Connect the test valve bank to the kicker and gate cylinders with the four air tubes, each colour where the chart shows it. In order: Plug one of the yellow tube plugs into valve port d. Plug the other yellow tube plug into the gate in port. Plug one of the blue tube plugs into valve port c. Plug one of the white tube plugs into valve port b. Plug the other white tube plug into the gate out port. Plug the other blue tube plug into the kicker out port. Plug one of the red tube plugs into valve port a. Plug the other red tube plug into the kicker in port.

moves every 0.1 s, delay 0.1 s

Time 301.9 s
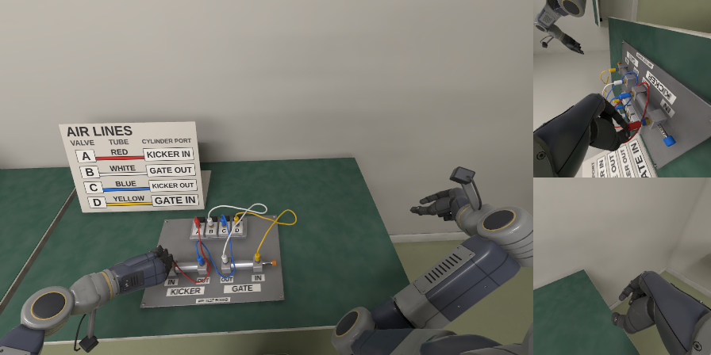C548 R599623332465582546579500561014t515527625i515567626m507544574r490540566l479539560e547634262 L436652311497561579400500496000t515462624i517447625m507456568r490460560l479460554e402607197

L499505499m500500497r500499497l500500498
L499506499i502509497m500500497l500499498
L499507499t500491497i501507497m500500497r500499498
L499507499t500495499i500503499m500499498r500499499l500499499
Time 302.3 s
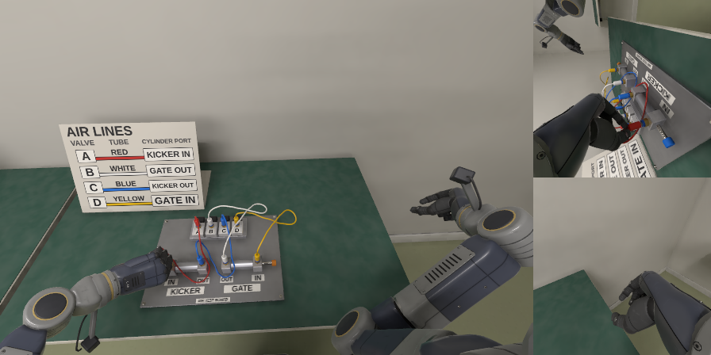C548 R599623332465582546579500561014t515527625i515567626m506544574r490540566l479539560e547634262 L436653311497561579400500496000t516462624i517447625m507456564r490459557l479459552e402608197

L498508499m500499501r500499500l500500501
L499507499t500494498i501505498
L499507499t501496499i501504499
L498507499t501498499i500503499m500501502r500500502l500500501
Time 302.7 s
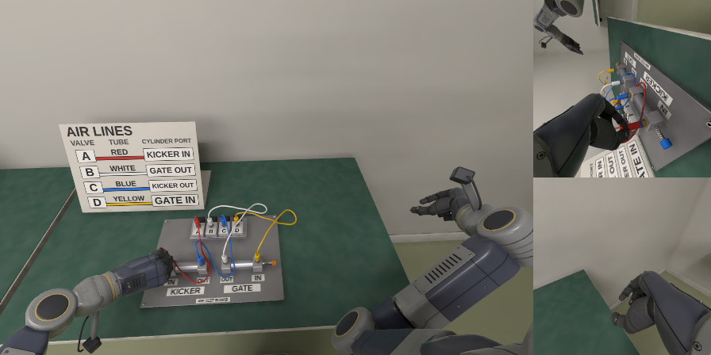C548 R599623332465582546579500561014t515527625i515567626m506544574r490540566l479539560e547634262 L436654311497561579400501496000t514461624i516445625m507455565r490458557l478459552e403609197

L498508499t502496499i501506498m500501502l500500502
L498509499l500500501
L498510499t503495499i501507498
L498511499m500499499r500500499l501500499
